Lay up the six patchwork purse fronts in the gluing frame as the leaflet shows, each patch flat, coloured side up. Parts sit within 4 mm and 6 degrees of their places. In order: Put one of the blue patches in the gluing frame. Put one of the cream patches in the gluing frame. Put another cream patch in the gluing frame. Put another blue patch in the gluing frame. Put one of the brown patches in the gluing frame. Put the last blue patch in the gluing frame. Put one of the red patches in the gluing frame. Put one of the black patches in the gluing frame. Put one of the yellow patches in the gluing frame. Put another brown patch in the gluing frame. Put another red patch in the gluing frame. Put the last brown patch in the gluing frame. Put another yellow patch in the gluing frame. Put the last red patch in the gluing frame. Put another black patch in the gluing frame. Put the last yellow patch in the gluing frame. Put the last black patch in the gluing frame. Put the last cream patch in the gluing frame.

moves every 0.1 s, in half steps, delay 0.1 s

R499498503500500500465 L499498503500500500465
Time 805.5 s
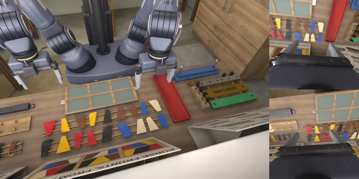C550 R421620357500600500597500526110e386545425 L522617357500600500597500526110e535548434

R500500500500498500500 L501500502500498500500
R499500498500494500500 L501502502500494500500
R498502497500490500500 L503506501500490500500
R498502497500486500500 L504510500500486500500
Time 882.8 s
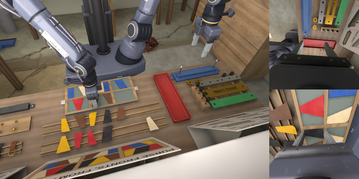C550 R458668373500600500474500597067e410550394 L575614405500600500526500403075e536545472

hold
hold
hold
hold
hold
hold
hold
hold
hold
hold
R498498501
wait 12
R498500501500500500507
hold
hold
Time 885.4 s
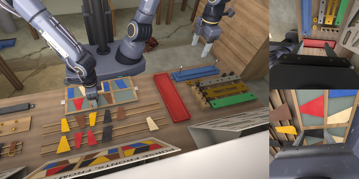C550 R457668373500600500474500597067e410551393 L575614405500600500526500403075e536545472

R498498501
hold
hold
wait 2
R498490501
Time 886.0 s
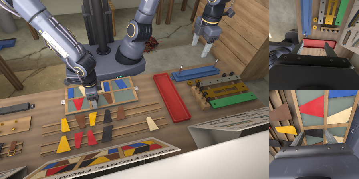C550 R457668373500600500474500597074e410551393 L575614405500600500526500403075e536545472

R498482501
R496474498
R496474493
R492476484
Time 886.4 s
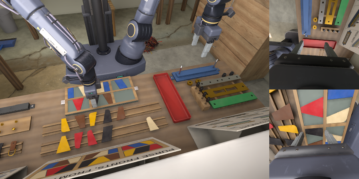C550 R457664373500600500474500597074e408550395 L575614405500600500526500403075e536545472

R488482470
R480488454
R473494443
R469498432
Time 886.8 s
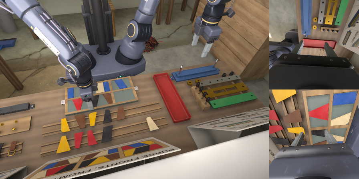C550 R454661365500600500474500597074e405550396 L575614405500600500526500403075e536545472

R465498423
R462498418
R459498414
R460500412
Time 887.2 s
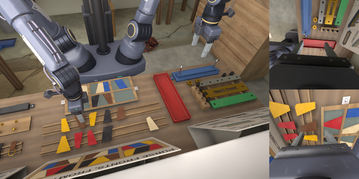C550 R447661349500600500474500597074e403553391 L575614405500600500526500403075e536545472

R462500411
R464498418
R466498424
R471502436
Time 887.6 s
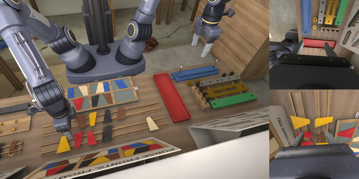C550 R439661331500600501474500597074e401558384 L575614405500600500526500403075e536545472

R475506447
R482512461
R488516474498500501500
R494520487
